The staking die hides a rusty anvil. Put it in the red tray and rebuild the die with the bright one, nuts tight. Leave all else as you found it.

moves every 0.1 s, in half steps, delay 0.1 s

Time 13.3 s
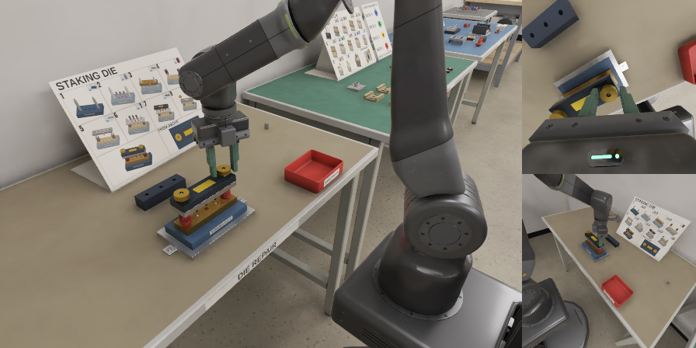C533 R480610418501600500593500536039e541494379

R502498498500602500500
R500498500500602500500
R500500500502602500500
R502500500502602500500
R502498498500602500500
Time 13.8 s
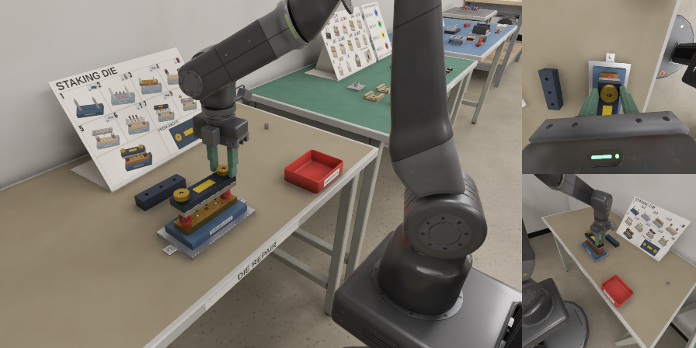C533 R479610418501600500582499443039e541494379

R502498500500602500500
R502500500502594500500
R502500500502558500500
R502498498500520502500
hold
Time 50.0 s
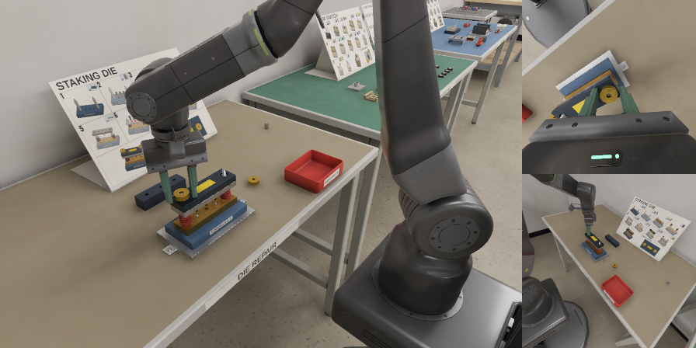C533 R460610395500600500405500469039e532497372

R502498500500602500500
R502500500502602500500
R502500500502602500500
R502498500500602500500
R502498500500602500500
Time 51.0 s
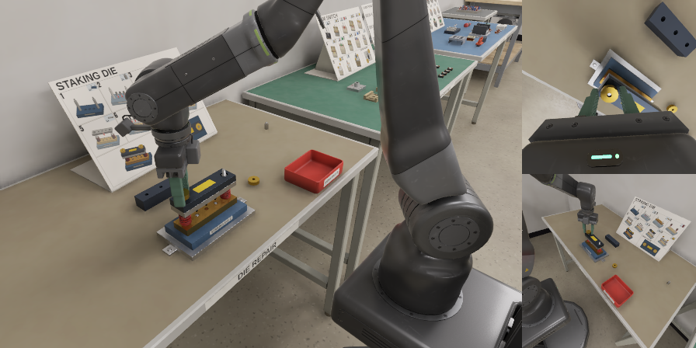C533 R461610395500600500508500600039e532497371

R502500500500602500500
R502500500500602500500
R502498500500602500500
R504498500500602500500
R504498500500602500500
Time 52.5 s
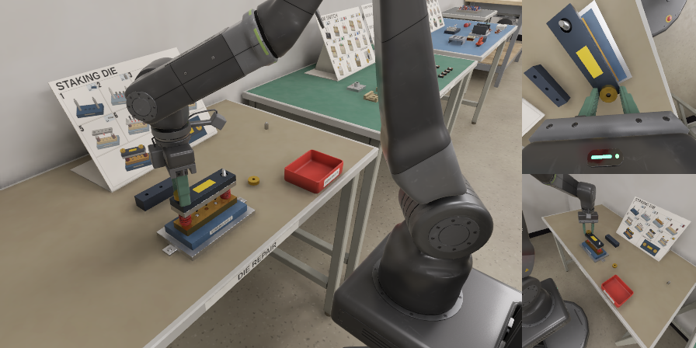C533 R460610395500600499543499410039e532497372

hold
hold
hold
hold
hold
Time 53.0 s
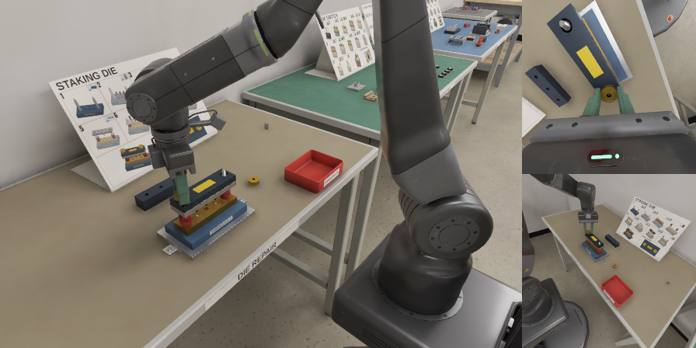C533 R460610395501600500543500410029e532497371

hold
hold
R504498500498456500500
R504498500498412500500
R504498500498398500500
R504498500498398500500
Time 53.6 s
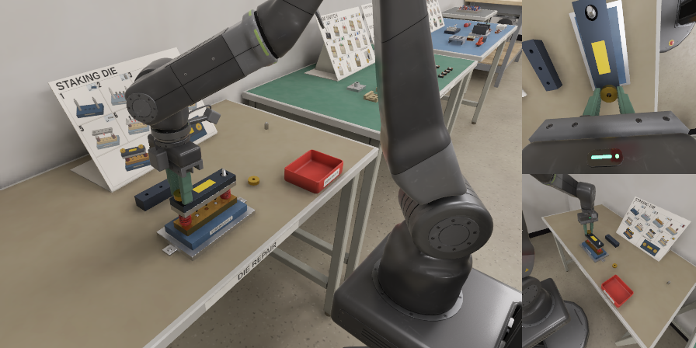C533 R460610395500600500577500436029e532497371

R504498500498398500500
R502498500498398500500
R502498500498398500500
R502498500498398500500
R502498500498398500500
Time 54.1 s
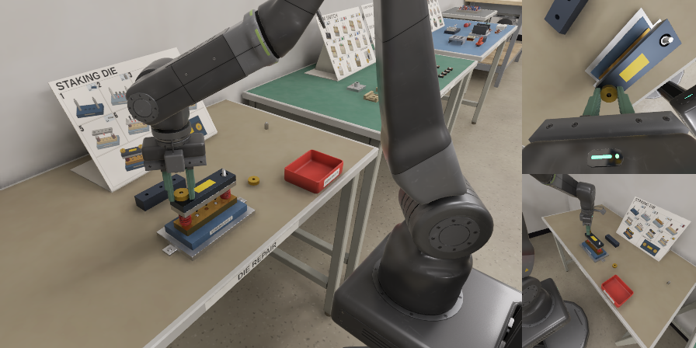C533 R461610395500600500596500528029e532497371

R502498500498398500500
R502498500500398500500
R502498500500398500500
R502498500500398500500
R502498500500398500500
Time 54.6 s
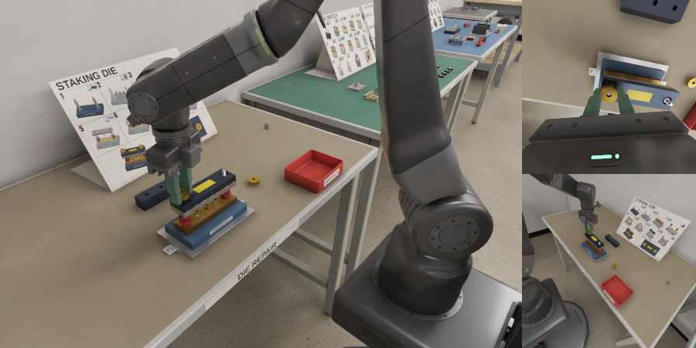C533 R461610395500600500530500595029e532497372

R502498500500398500500
R502498498500398500500
R502498498500398500500
R502498498500398500500
R502498498500398500500
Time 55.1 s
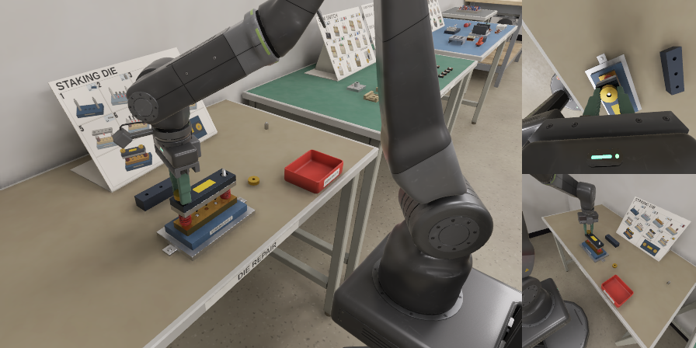C533 R461610395500600500438500578029e532497372

R502498498500398500500
R502498498500398500500
R502498498500398500500
R502498498500398500500
R502498498500398500500
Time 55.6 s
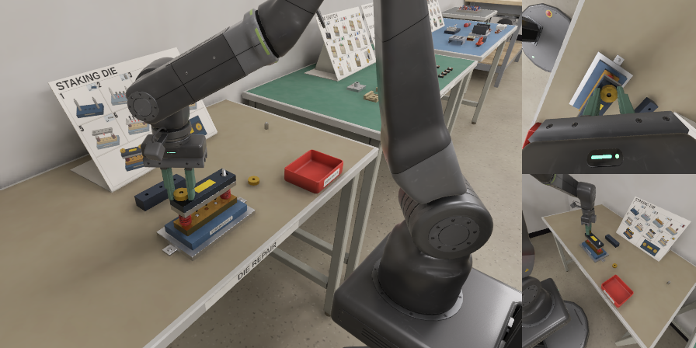C533 R460610395500600500400500492029e532497372

R502498498500398500500
R504498498500398500500
R504498498500396500500
R504498498500404500510
R504498498500442500500
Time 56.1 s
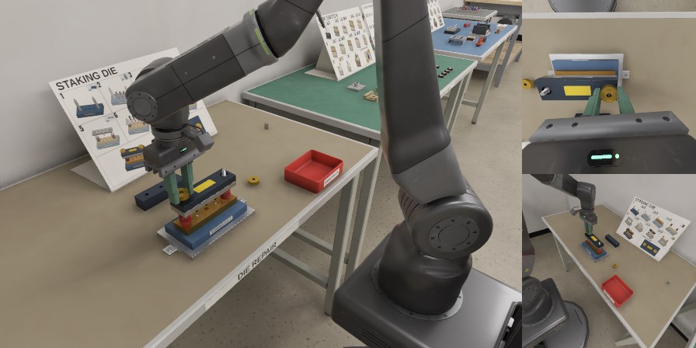C533 R460610395500600500451500413029e532497372

R504498498500480500500
hold
R502498500500508500500
R502500500500544500500
R502500500500582500500
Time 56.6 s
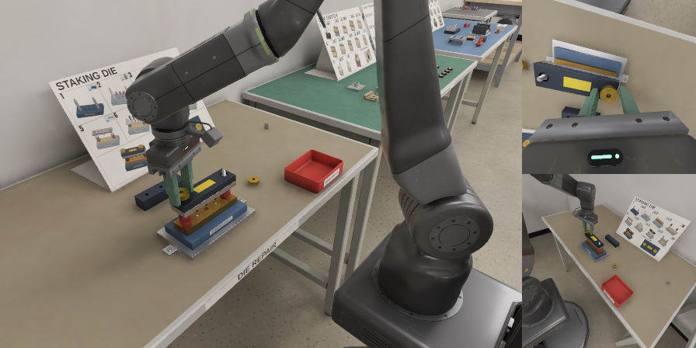C533 R461609395500600500461500408039e532497371

R502498500500600500500
R502498500500602500500
R502498500500602500500
R502498500500602500500
R502498500500602500500
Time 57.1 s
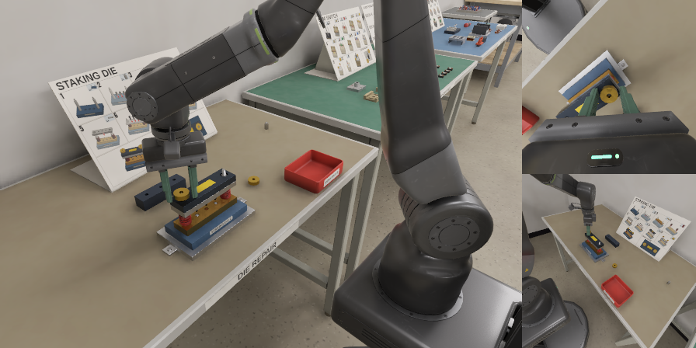C533 R461609395500600500402500478039e532497372

R502500500500602500500
R502500500500602500500
R502498500500602500500
R502498500500602500500
R504498500500602498500
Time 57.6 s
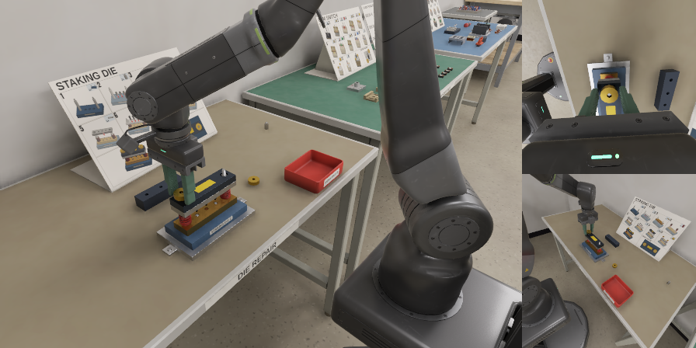C533 R460609395500600500428500569039e532497372

R504498500500602498500
R502500500502602500500
R502500500502602500500
R502498500500602500500
R502498500500602500500
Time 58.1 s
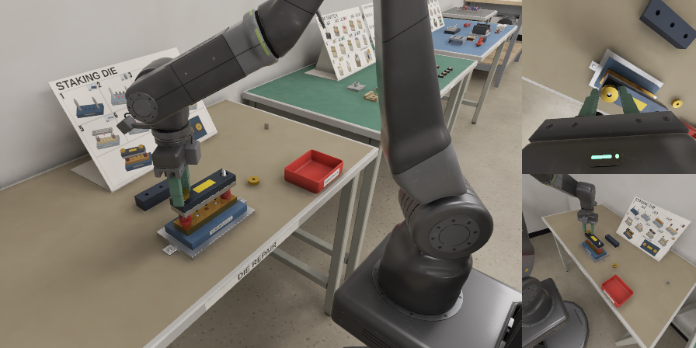C533 R461610395501600500518500598039e532497371

R502498500500602500500
R502498500500602500500
R502500500500602500500
R502500500500602500500
R502498500500602500500
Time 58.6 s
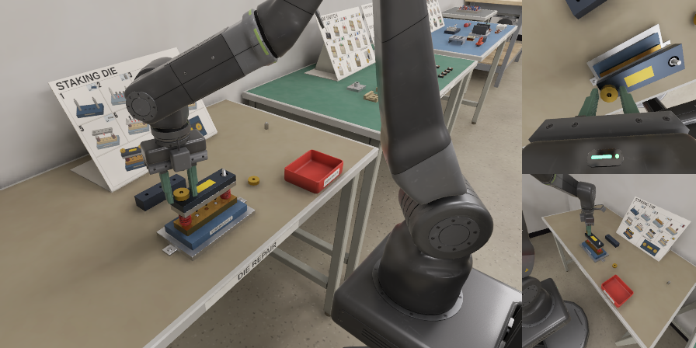C533 R461610395501600500592499540039e532497372

R502498500502602500500
R504498500502602500500
R504500500500602502500
R502498500500602502500
R502498500500602500500
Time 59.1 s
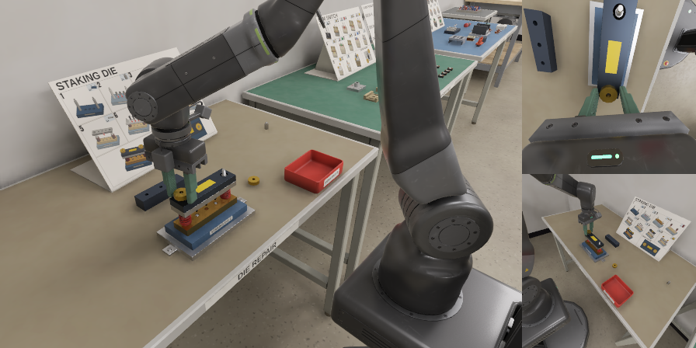C533 R461610395500600500584500446039e532497372

R502498500500594500500
R502498500500558500500
hold
R502500500500502500500
R502500500500500500461
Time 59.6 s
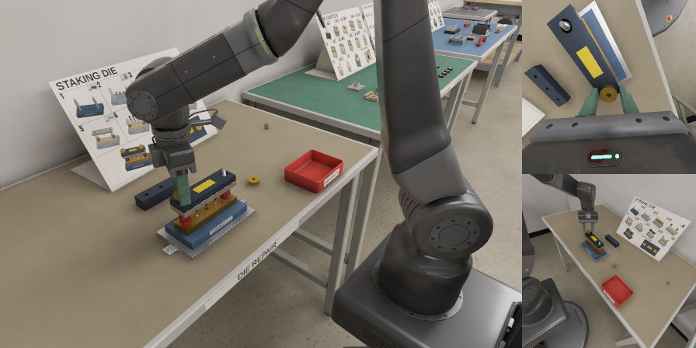C533 R461609395500600500543499410039e532497372

hold
hold
hold
hold
hold
R502498500500456500500
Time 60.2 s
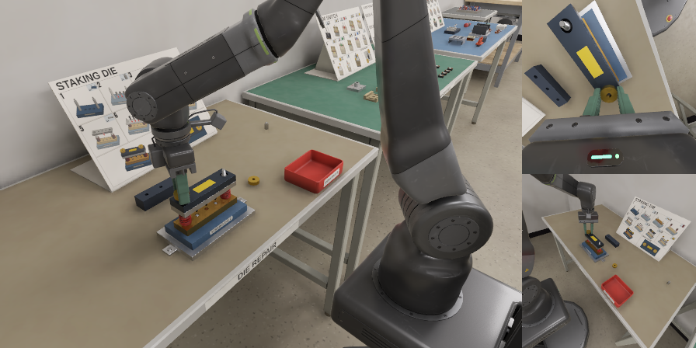C533 R461610395500600500543499410029e532497372

R502498500500412500500
R502498500500400500500
R502498500500398500500
R502498500500398502500
R502498500500398500500
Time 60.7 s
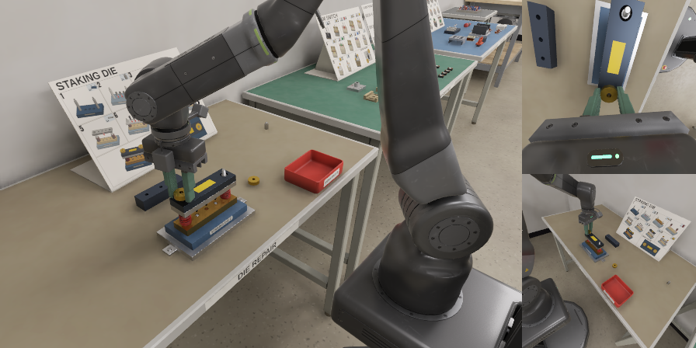C533 R461610395500600500595500470029e532497372

R502498500500398500500
R502498498498398500500
R502498498498398500500
R502498500498398500500
R502498500498398500500
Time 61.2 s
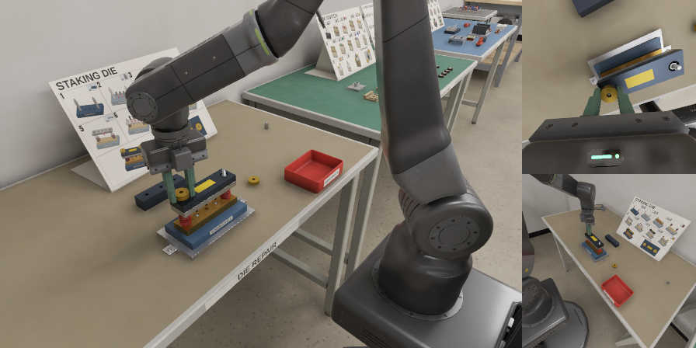C533 R461610395500600500578500562029e532497371

R502498500498398500500
R502498500498398500500
R502498498498398500500
R502498498498398500500
R502498498498398500500
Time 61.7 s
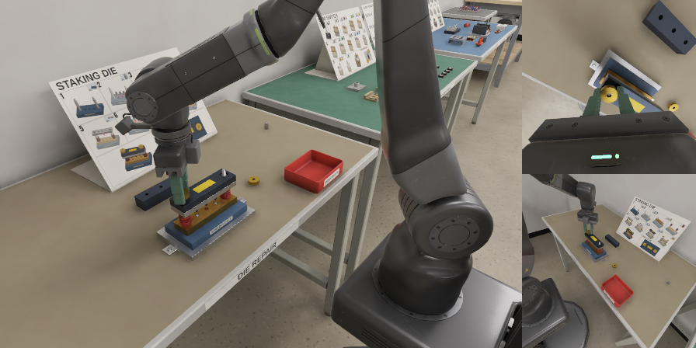C533 R461609395500600500492500600029e532497371

R502498500498398500500
R502498500498398500500
R502498500498398500500
R502498498498398500500
R502498498498398500500
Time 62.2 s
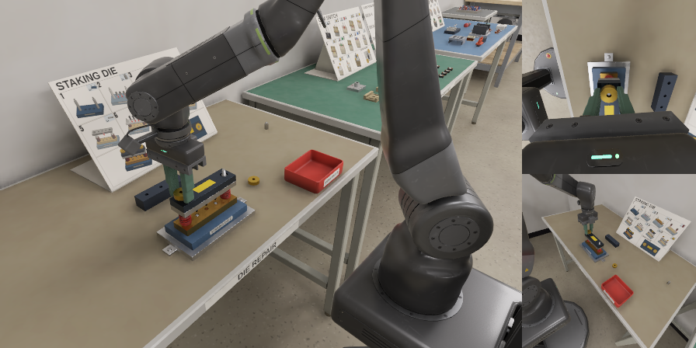C533 R460609395500600500413500548029e532497371

R502498498498398500500
R502498500500398498500
R502498500500398500500
R502498500500398500500
R502498500500398498500
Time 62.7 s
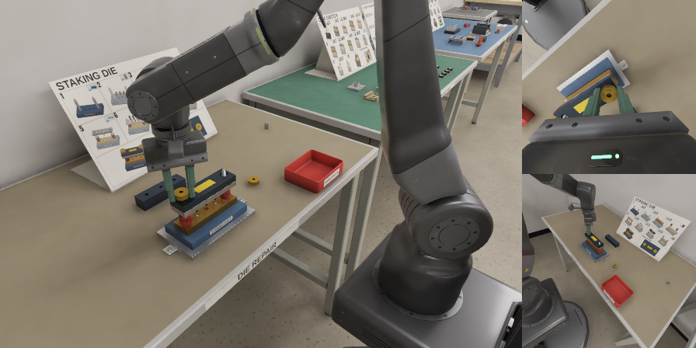C533 R460609395500600500411500454029e532497372

R502498500500396500500
R502498500500404500510
R502498500500442500500
R502498500500480500500
hold
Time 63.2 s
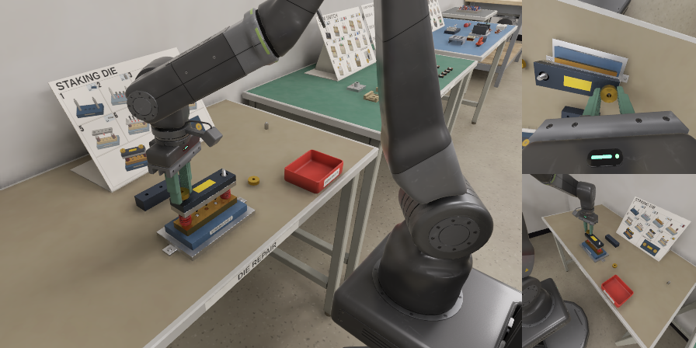C533 R461609395500600500467500406031e532497372

hold
hold
R504498500500508500500
R504498500500544500500
R502500500500582500500
R502500500500598500500
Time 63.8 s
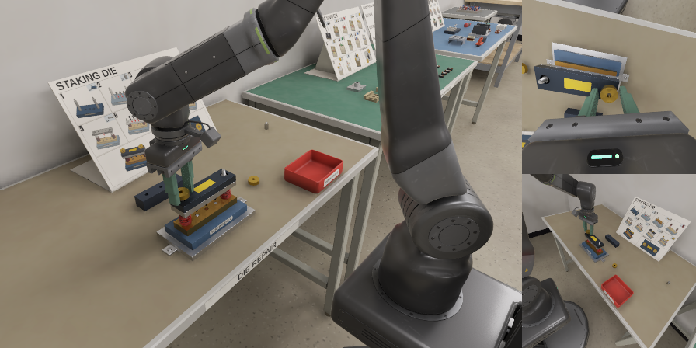C533 R461609395500600500453500411039e532497372

R502498500500602500500
R502498500500602500500
R502498500500602500500
R502498500500602500500
R502498500500602500500
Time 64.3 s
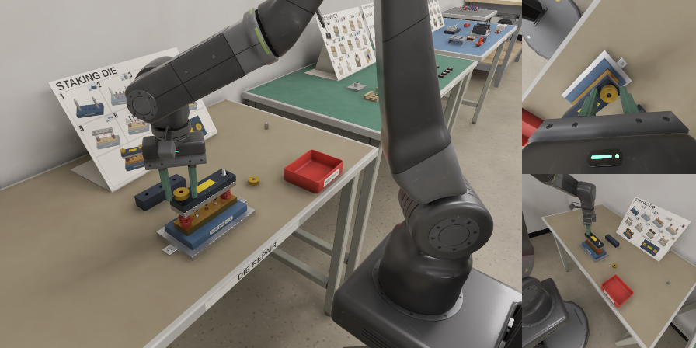C533 R461609395500600500401500488039e532497372

R502500500502602500500
R502500500502602500500
R502498498500602500500
R502498500500602500500
R502498500500602500500
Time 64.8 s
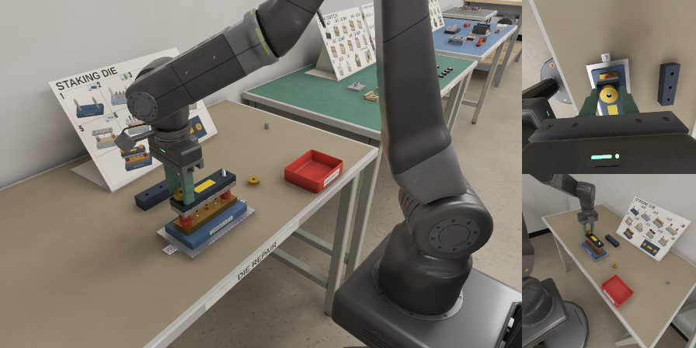C533 R460609395500600500435500576039e532497371

R504498500500602500500
R504498500500602500500
R502500500500602500500
R502500500500602500500
R502498500500602500500
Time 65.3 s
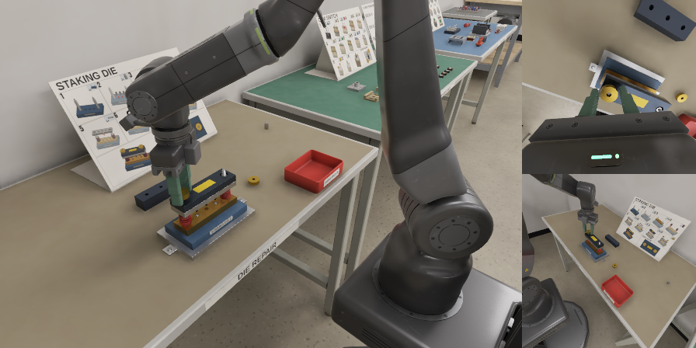C533 R461609395500600500527500596039e532497371

R502498500500602500500
R502498500500602500500
R502500500500602500500
R502500500500602500500
R502498500500602500500
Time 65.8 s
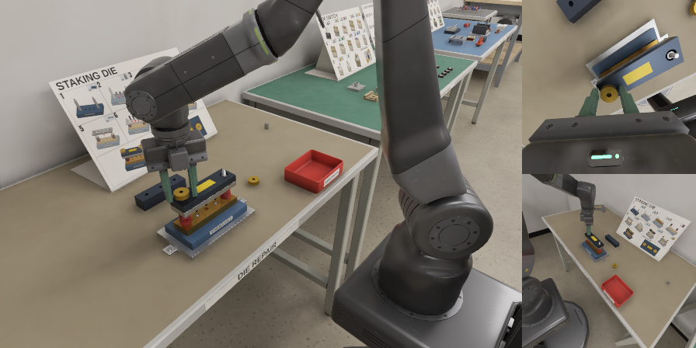C533 R461609395501600500595499531039e532497372

R502498500502602500500
R504498500502602500500
R504500500500602500500
R502498500500602502500
R502498500500594500500
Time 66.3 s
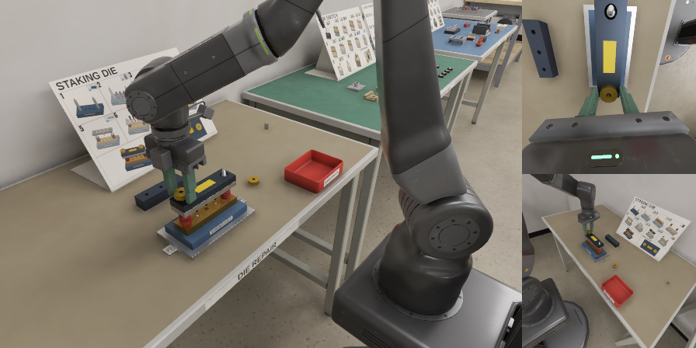C533 R461609395501600500578499438039e532497372

R502498500500558500500
hold
hold
R502498500500500500461
hold
hold
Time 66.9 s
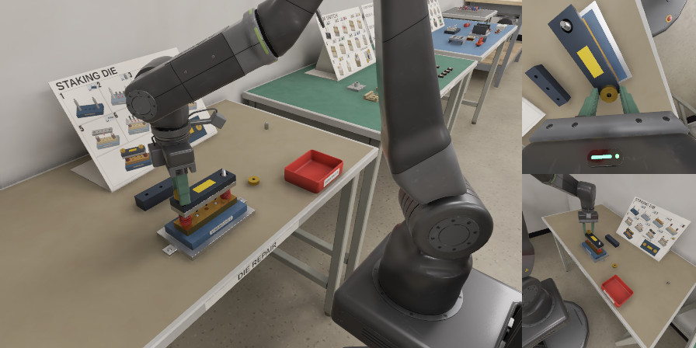C533 R460609395500600500543499410039e532497372

hold
hold
hold
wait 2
R504500500500456500500
R504500500500412500500
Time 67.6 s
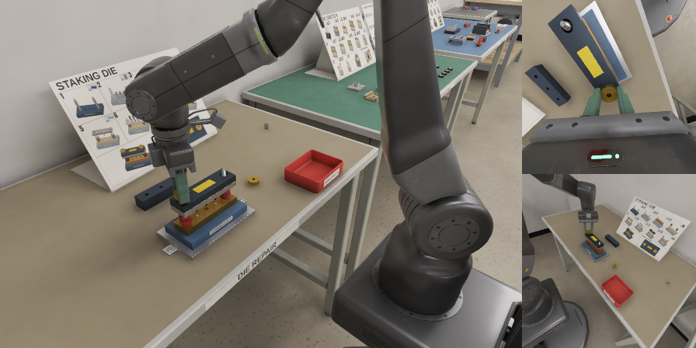C533 R460609395501600500543499410029e532497372

R502500500500400500500
R502500500500400502500
R502500500500398502500
R502500500500398500500
R502500500500398500500
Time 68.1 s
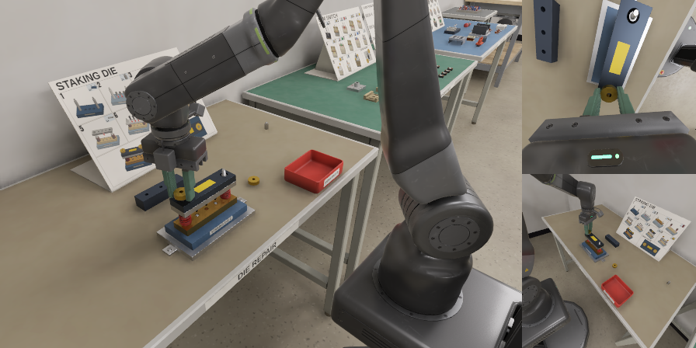C533 R461609395500600500598500479029e532497371

R502500500498398500500
R502500500498398500500
R502500500498398500500
R502500500498398500500
R502500500498398500500
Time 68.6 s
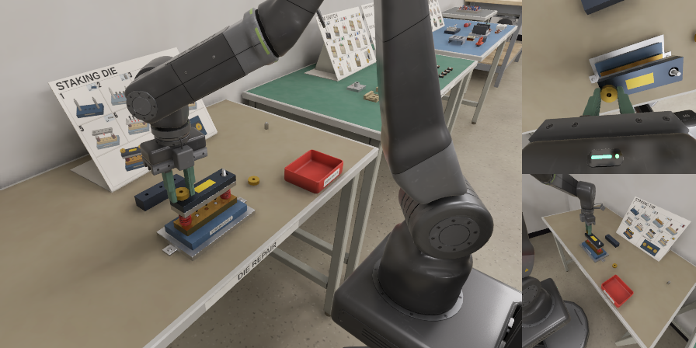C533 R461609395500600500572500570029e532497371

R502500500498398500500
R502500500498396500500
R502500500498396500500
R502500500498398500500
R502500498498398500500
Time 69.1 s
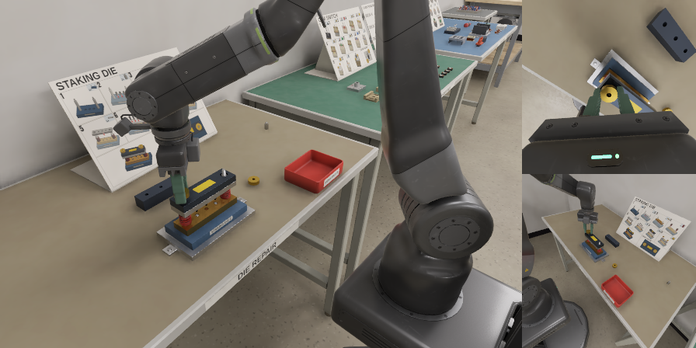C533 R461609395500600500481500598029e532497371

R502500498498398500500
R502500498498398500500
R502500498498398500500
R502500498498398500500
R502500498498398498500
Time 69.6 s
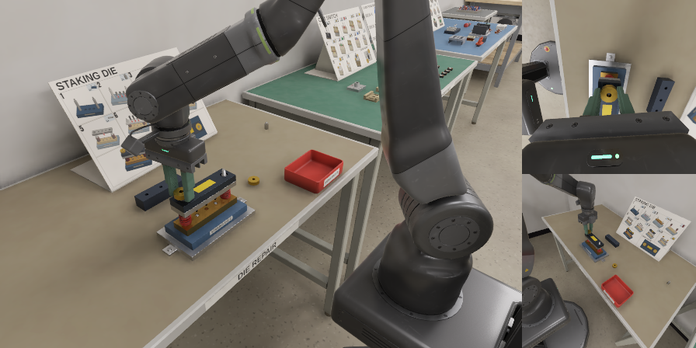C533 R461609395500600500408500539029e533497371

R502500498498398498500
R502500498500398500500
R502500498500398500500
R502500498500398498500
R502500498500398500500
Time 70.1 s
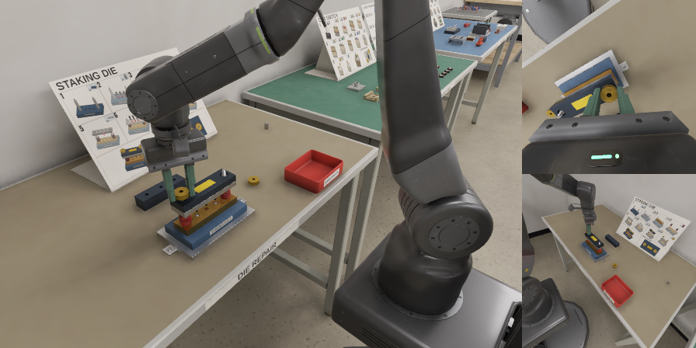C533 R460609395500600500416500445029e532497371

R502500498500406500510
R504500498500442500500
R504500498500480500500
hold
hold
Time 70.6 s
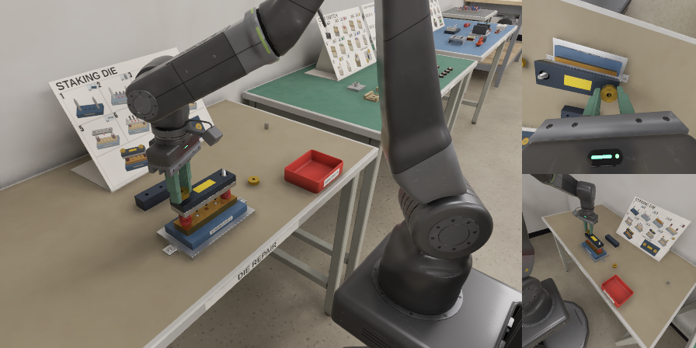C533 R460609395500600500467500406029e533497371

hold
R500498502500508500500
R500498502500544500500
R502498500500582500500
R504498500500598500500
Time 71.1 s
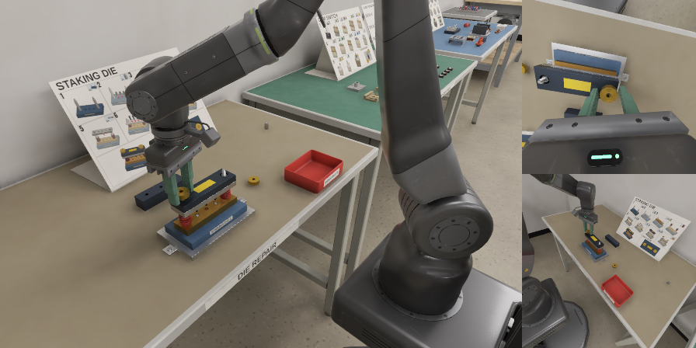C533 R460609395500600500453500412039e532497371

R504498500500602500500
R502498500500602500500
R502498500500602500500
R502500500500602500500
R502500500500602500500
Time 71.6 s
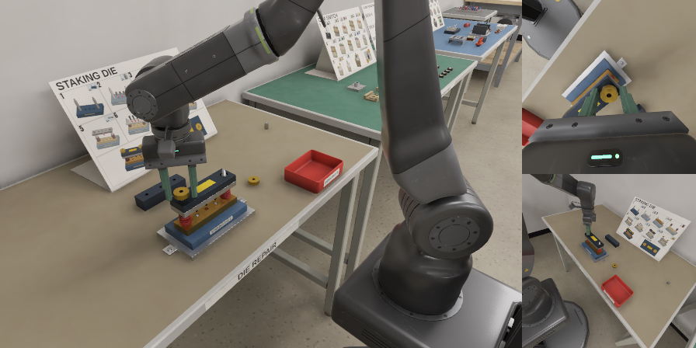C533 R461609395500600500401500488039e532497372

R502498500500602500500
R502498500500602500500
R502498500500602500500
R502500500500602500500
R502498500500602500500
